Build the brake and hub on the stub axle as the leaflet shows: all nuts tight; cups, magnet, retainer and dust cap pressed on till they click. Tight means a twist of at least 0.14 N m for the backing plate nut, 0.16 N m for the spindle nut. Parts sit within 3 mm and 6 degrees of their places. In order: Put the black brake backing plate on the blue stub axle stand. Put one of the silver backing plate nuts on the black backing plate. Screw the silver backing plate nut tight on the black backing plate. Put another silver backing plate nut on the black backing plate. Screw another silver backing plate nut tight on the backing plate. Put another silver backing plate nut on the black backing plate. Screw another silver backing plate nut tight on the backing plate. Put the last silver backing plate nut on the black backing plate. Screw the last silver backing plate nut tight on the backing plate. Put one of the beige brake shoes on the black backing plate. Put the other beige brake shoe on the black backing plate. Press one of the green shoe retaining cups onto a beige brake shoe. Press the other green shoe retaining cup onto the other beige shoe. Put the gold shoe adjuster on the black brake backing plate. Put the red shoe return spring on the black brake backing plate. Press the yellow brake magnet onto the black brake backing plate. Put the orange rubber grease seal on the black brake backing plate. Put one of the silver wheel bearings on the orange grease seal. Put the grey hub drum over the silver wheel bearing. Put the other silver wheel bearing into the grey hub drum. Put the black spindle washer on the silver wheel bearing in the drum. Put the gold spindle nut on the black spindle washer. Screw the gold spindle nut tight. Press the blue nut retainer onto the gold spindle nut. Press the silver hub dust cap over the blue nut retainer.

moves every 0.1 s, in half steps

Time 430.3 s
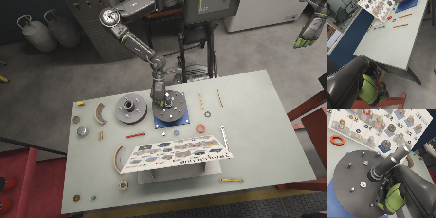C565 R474704357503600500474500403001t518534606i518559607m507543573r490540565l478539558e421626426 L651681417500600500554500584008t518469606i518437608m507457574r490460566l478461560e668653508

R498498502500600500500t501513493i502488493m500500497r500500497l501501498
R500498502500604500500t501512494i502489494r500500497
R500500502500604498500t501512494i502489494m500500497r500500497l501500498e564506423
R500498502502596498500t501508496i502492496l500500499 Le498506500
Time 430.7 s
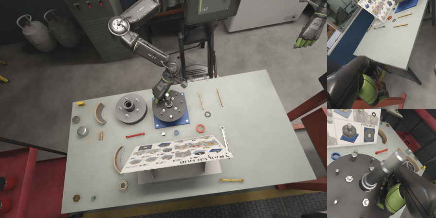C565 R474704358502600497415500448001t518535606i518559607m507543569r490540562l479540555e432627412 L651681417500600500554500584008t518469606i518437608m507457574r490460566l478461560e669652507

R500498502502558500500t500503499i500497499m500500501r500501500
R498500502500514502500t500499500i500501500r500500501l500500501
R498500500500462500500t500496501i499503500
R496500500500422500500
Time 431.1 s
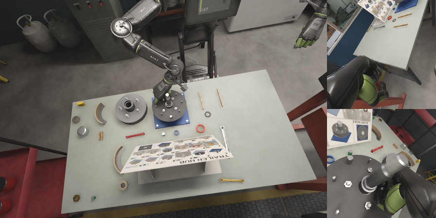C565 R474704357501600497417500445004t517533606i518561607m507543570r490540562l479540556e435627409 L651681417500600500554500584008t518469606i518437608m507457574r490460566l478461560e668653507

R496498501500402500500t501498500
R498498502500398502500t500499499i500502500m500500502r500500502l500500502e442492573
R500498502498398502500
R500498500498406500500t500499500m500500502r500500502
